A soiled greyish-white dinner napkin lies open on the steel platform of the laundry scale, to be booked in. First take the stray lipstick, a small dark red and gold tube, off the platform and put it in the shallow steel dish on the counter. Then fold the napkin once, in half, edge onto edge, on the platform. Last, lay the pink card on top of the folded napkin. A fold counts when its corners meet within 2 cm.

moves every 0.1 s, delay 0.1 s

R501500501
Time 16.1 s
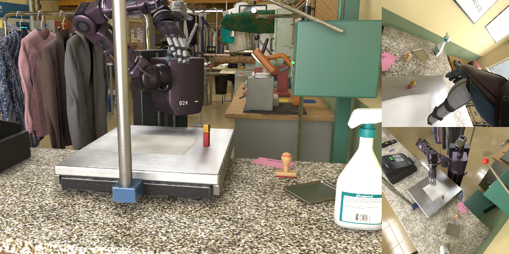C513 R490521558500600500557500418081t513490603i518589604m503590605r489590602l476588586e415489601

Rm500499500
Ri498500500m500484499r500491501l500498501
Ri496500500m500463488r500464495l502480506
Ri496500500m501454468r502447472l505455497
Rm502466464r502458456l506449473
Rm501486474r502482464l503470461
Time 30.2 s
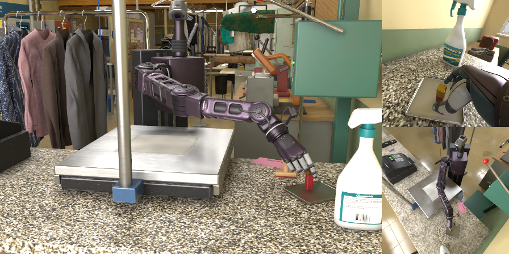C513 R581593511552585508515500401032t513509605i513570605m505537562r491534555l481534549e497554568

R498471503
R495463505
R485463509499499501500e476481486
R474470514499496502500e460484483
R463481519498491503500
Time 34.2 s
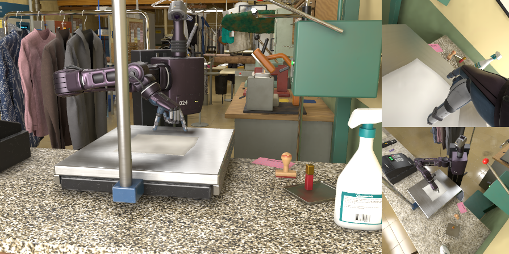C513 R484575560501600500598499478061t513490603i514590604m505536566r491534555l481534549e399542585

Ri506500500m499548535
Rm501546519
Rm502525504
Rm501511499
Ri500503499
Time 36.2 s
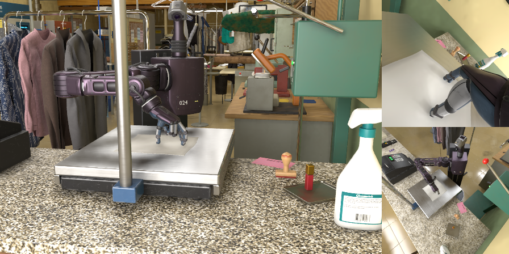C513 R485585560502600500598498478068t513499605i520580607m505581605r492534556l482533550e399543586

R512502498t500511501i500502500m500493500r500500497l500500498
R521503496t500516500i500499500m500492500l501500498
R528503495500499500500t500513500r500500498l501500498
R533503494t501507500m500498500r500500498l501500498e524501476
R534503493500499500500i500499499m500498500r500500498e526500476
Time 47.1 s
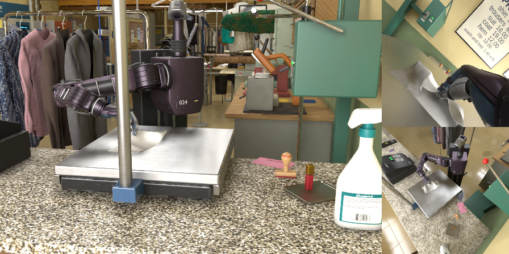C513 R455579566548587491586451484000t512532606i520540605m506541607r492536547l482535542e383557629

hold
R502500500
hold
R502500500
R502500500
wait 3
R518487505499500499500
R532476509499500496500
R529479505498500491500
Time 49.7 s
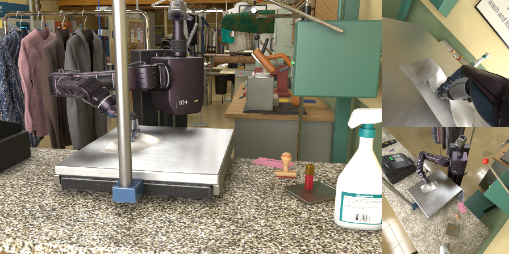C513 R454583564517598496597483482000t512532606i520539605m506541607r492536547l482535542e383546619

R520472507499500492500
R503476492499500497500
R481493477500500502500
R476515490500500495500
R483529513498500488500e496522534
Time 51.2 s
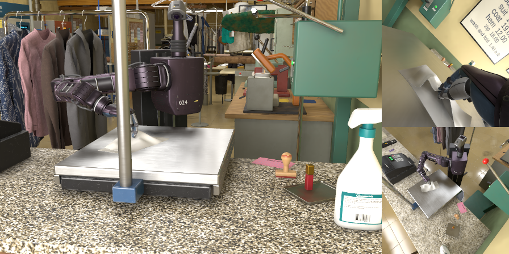C513 R456579566538591486589460480000t512532606i520539605m506541606r492536547l482535542e382552630

R470509504498495501500
R481528483504497510500
R494525480505499510500
R500510490503500505500
hold
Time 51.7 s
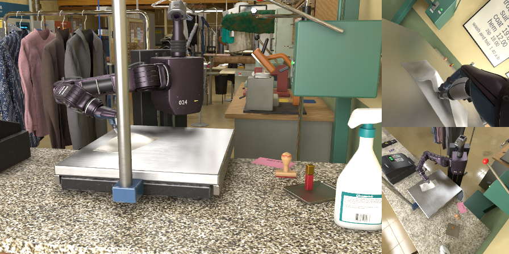C513 R447584565535592485592463485000t512532606i520539605m506541606r492536547l482535542e383555633

hold
hold
hold
R500500500t502517494i498496498m498494496r500500501l500500501
R498499501t501505498i500505501m499504499r499500503l501498502
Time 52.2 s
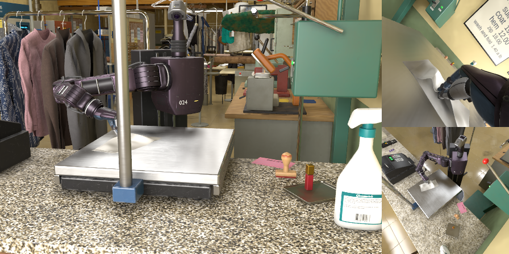C513 R446583566534593486592464484000t512532606i520539605m506541606r492536547l482535542e383554633

R495497501t501493498i500515501m500514500r500498506l501499504
R494495501t501488499i500518501m501517500r500498507l500499504
R494490502t501487499i500515500m500514500l500499503
R495485502501500501500i500509499m500506499r500499503l500500501
R498480502503499503500t500497500l500500501
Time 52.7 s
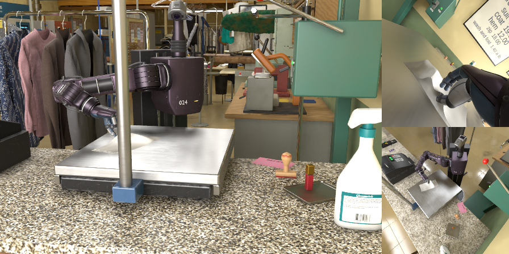C513 R443581566534593486592464484021t513522605i520556606m505557606r492534554l482533547e383554635

R500477502504499503500i500501500r500500501l500500501
R502479501503500503500
R502485501502500502500l500500501
R502492501l500500501
Rl501500502
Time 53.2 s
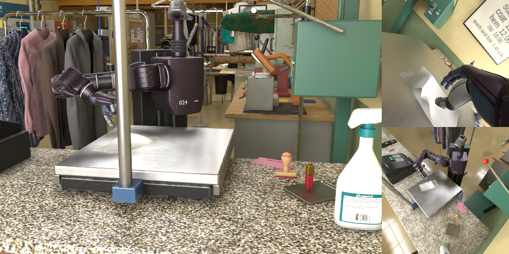C513 R442571568530595491594469483027t513519605i520559606m505559605r492534556l482533549e382549632

hold
hold
R509503510503500505500t500506500i500494500m500496501
R516506519506500509500e499492502
R517510519505500510500t500506500i500494500m500495500
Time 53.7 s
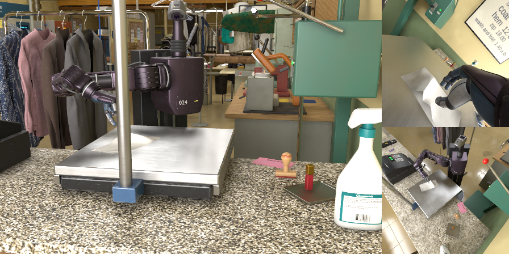C513 R445572572524597495595475482019t513523605i520555606m505556606r492534556l482533550e382547633

R515513513502500509500t500506500i500493500m500494500
R510515507501500507500t500505500i500494500m500494500
R505516503501500504500t500506500i500493500m500494500
R503516502t500506499i500493499m500494499
R502515502t500506499m500494499
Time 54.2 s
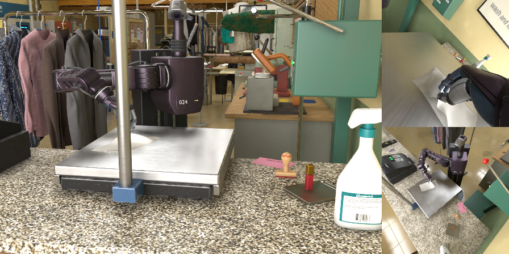C513 R448579575514599497597486481004t513531605i520546606m505548606r492534556l482533550e382545632

R502514503t500505500i500494499m500495500
R502512503m500495500
R502507502t500505500i499496499m500495500
R501500500t500507499i499497499m500497499
R498485498499500496500t500508498i498496499m499496498r500500499l500500499
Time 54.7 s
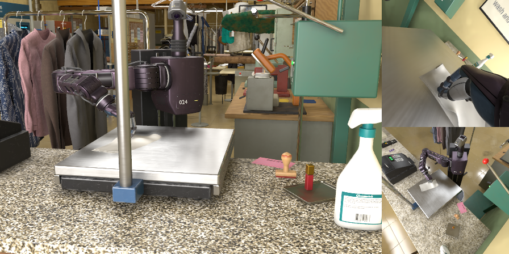C513 R449584577514599497597485481000t513535606i521541605m506542606r492534556l482533550e382545633

R495470493498500490500t501513496i498494498m499494497r500500497l500500498
R490464482497500486500t501517494i497492497m499491496l500500498
R487467473497500484500r500500497l500500498
R491479479498500489500t500503499i499499499m499499499l500500498
Rt500500499i500502501m498502500r500501498
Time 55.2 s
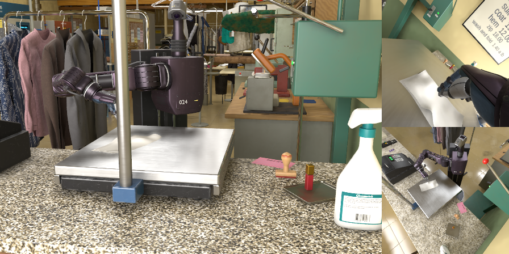C513 R444570569534594493592465482000t513536605i521540605m507540606r492534552l482533548e382549633

Rr500500501l500500501
R503500501500500500500t500502498m499500499r500500502
Rt500503498i499499499r500500503l500500502
R501500499t500505499i499497499m500498499r500500501
Rt500506499i499497499m500497499r500500499l500500499
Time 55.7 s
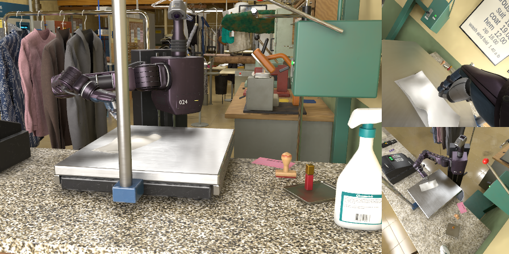C513 R444569568536593493592464483000t513536604i520542605m505542605r492534554l482533549e382550632

Rt500505499i499500500m500497498l500500499
Rt500494501i500511502m500494493
Rt500478503i499527503m499489478r500500501
Rt498464501i495540500m500492466r500500502l500500501
Rt499464498i494532497m501500468
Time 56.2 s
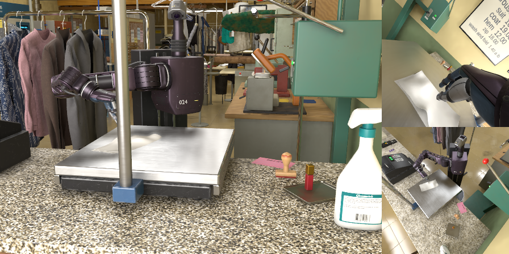C513 R444569568536593493592464483021t512516608i519569609m504531582r492534554l482533548e382550632

Rt501475496i496520495r500500502l500500501
Rt501486497i496509497l500500501
Rm500502497
Rt500497499
hold
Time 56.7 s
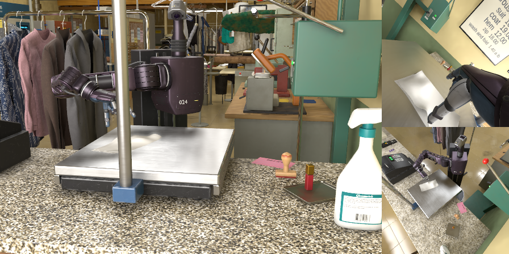C513 R444569568536593493592464483059t513491604i513588604m505536563r492534556l482533549e382550632

R506500500
R513500500500498501500
R525501500500495502500e501499482
R538502500499492503500
R549503501498489504500
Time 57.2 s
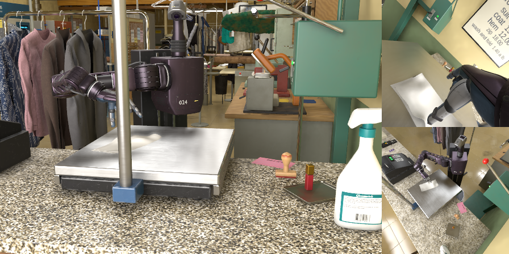C513 R453570568533594495593466489060t513490603i513588604m505536563r492534556l482533549e383549625

R555504501498487505500
R558504502498486505500
R558504502498486505500
R558504502498486505500
R558504502499486505500
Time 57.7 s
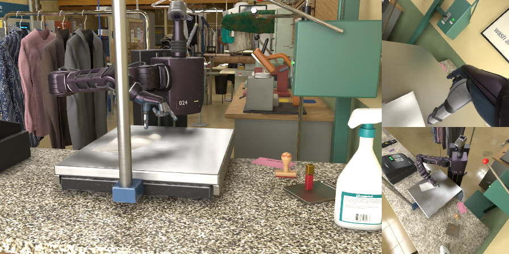C513 R482572569525597499596475514060t513490603i513588604m505536563r492534556l482533549e392543595

R558503501498486505500
R557503501498486505500e550493448
R557504502498486505500e555492453
R557504503498486505500e560491459
R557504503498486505500
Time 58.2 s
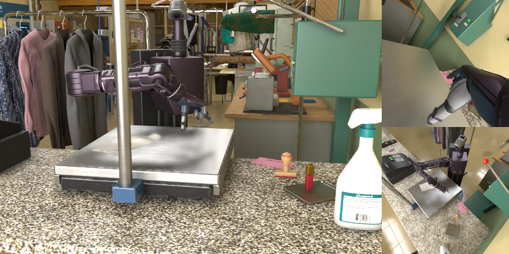C513 R512574570515599502591485539060t513490603i513588604m505536563r492534556l482533549e421539567

R557503502498486505500
R557504502498486505500
R557504503497486505500
R556504503497487504500e569497493
R555505503498487504500e566496500
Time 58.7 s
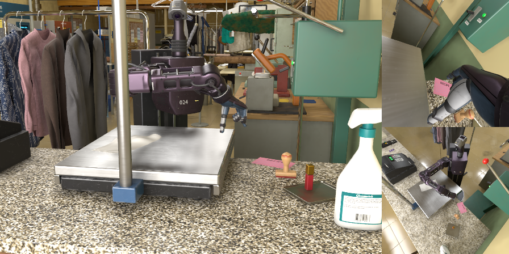C513 R539576570505600502580495560060t513490603i513588604m505536563r492534556l482533549e450538558

R551511503498489504500
R547520503498492503500
R541529502499496501500
R535535501
R528533501
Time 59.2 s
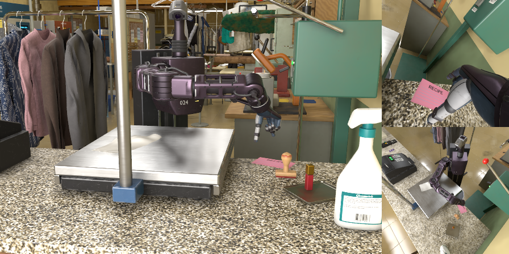C513 R564587571500600501570500571060t513490603i513588604m505536563r492534556l482533549e482541560

R519524501499500500500
R511514501
R504506501
hold
hold
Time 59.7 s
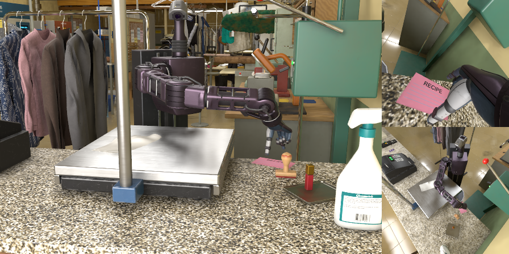C513 R571596571500600500570500571060t513490603i513588604m505536563r492534556l482533549e492548564

hold
hold
hold
R499499502
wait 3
R500504502
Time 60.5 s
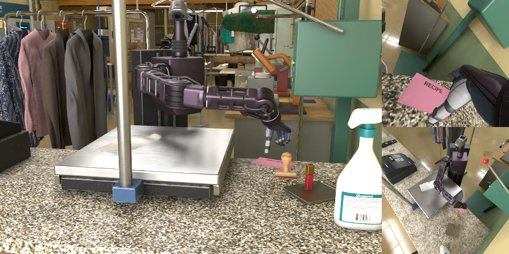C513 R570596571500600500570500571060t513490603i513588604m505536563r492534556l482533549e491548564

R500509503
R499516503e501505500
R499520504
R499520503
R500516503500499500500
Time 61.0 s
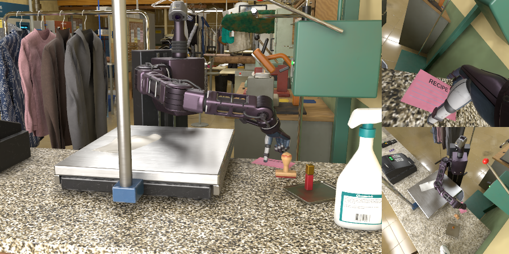C513 R570603572500600500570500571060t513490603i513588604m505536563r492534556l482533549e491550564

R500511502
R500505502
R500503501
R500503501
R500503501500500500500i501500500
hold
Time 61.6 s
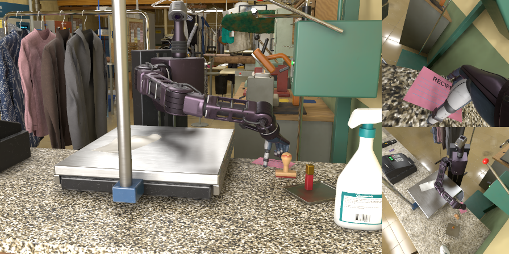C513 R570606572500600500570500572061t512489603i512589604m505536563r492534556l482533549e492553565

R500503501500501500500
R499503502500503500500i501501500
R499503502500505500500
R498503503500510500500
R497503504500514501500i500501500
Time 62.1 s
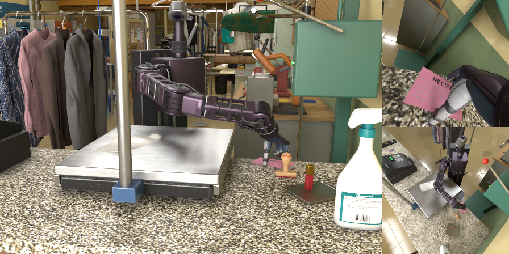C513 R570606573501600500574499568061t510489603i514589604m505536563r492534556l482533549e490553564

R496503504500517501500t503502501
R497503504500518501500t504502501
R497503504500519500500i499500500e489487495
R497503505500519500500t504502501e491484496
R497503504500519500500t504503501i498499500e493482497
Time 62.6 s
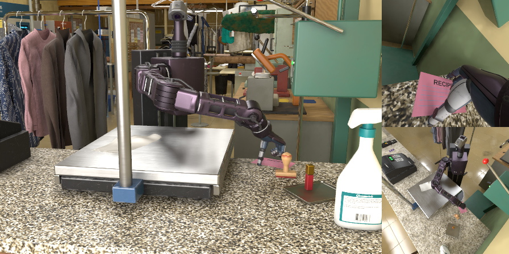C513 R568606574500600500592500539063t511488603i514591603m505536563r492534556l482533549e483547561

R497503504500519500500t505503501e496483497
R497503505500519500500i498498501
R496502505501519500500t505503501i499497501
R496503505501519500500t505503501
R497503505500519500500i500497501
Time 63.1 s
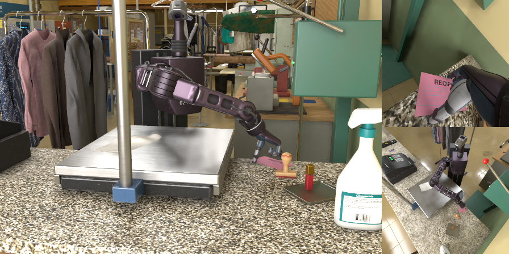C513 R567606576500600500599500511061t513489603i512589604m505536563r492534556l482533549e482540561

R497503505500518501500
R497503505500519500500
R496503505500519500500t504503500
R496503504500519500500
R497503504500518500500t503503500e504506501
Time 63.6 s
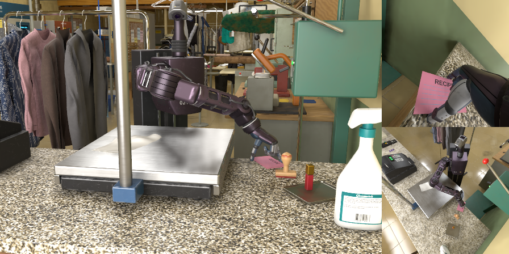C513 R565606578500600500597500476059t514491603i512588604m505536563r492534556l482533549e482541560

R497503504500517500500t502504501e504505501
R498503504500513500500t501502500e504504501
R499503503500509500500
R499503503500505500500t506501501i500501500
Rt505501501
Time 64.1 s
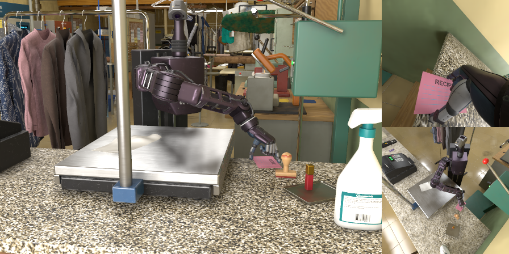C513 R564606579500600500591500457057t511492603i512588604m505536563r492534556l482533549e484542561

Rt507501501
Rt507501500
hold
hold
hold
Rt504501500
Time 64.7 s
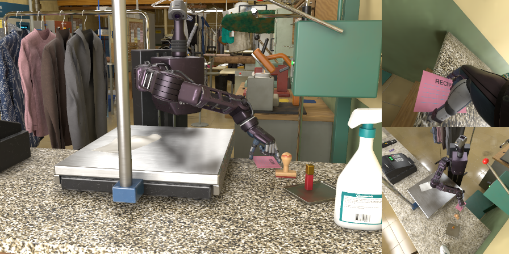C513 R563606579500600500590500457059t514492603i513590604m505536563r492534556l482533549e484542561

Rt503501500
hold
hold
Rt503502500i501499501
hold
Ri501498501
hold
Rt502501500
hold
hold
Ri500499500
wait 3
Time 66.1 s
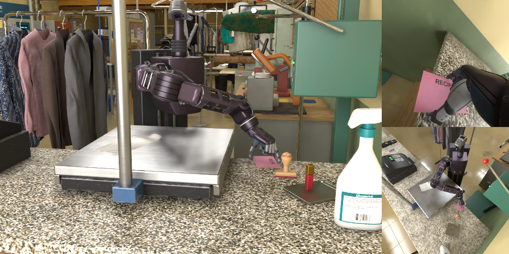C513 R564606579500600500590500457058t514492602i513588604m505536563r492534556l482533549e484542561

hold
hold
Ri500501500
hold
Ri500501499
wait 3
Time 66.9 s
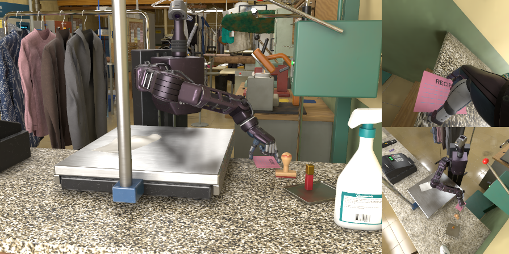C513 R564606579500600500590500457058t514492602i513588604m505536563r492534556l482533549e484542561

Ri500502499
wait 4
Ri501503499
hold
hold
Ri500502499
hold
R501503501i500502498
R501502501i500503498
R501500502
R501497503500499500500i500504498
R501494505500495500500
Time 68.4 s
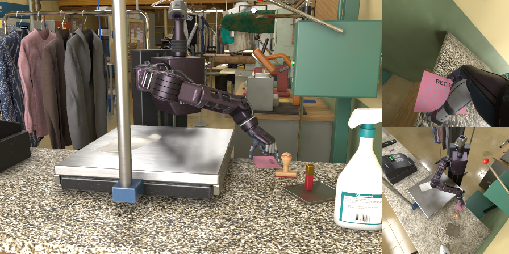C513 R564606579500600500590500457058t515492602i513589604m505536563r492534556l482533549e484542561

R500492508500491499500t498498501i500503498
R500493512500487499500t497497501i500501500
R500496515500484500500
R501498516500482500500
R501499516500482500500
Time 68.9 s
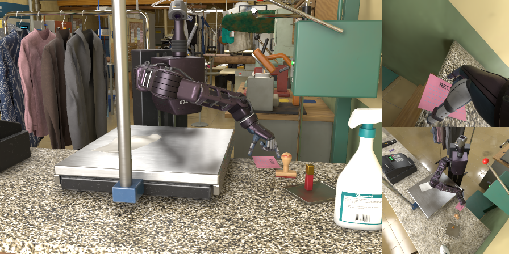C513 R564603583500600500597500474061t513489603i513589604m505536563r492534556l482533549e483540561

R501501515500483500500i500499500e502492501
R501504512500487500500e505496502
R501508508500492500500
R500511505500496500500
R500510503
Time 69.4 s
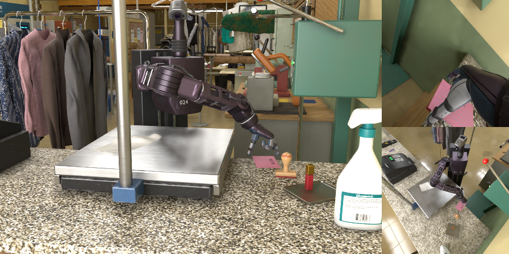C513 R564606590501600500600499500060t513490603i513588604m505536563r492534556l482533549e484539561

R500506502
R500503501
hold
hold
hold
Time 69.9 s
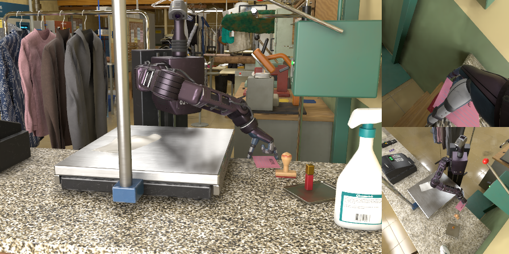C513 R564608590501600500600499501060t513490603i513589604m505536563r492534556l482533549e484541561

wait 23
R500500500500503500500t500505501i500492502
R500499499500506500500t500511501i500489502
R501499499500505500500t500508501
Rt500501500i500499500
Rt500505501i500495501m500500499r500500499l501500500
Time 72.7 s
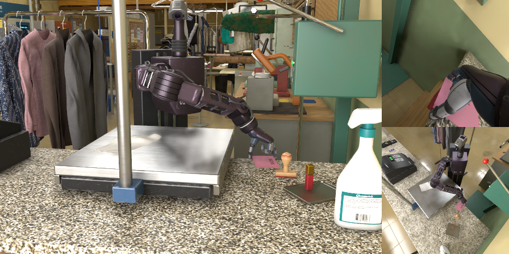C513 R564608589501600500600499495050t513496604i513581605m505536563r492534556l482533549e484542561

Rt500511502i500490502m500500497r500500497l501500498
Rt500514502i500487501
Rm500500497
Ri501486501m500500497r500500498l500500498
Ri501487501r500500498
Rm500500497r500500498l500500498
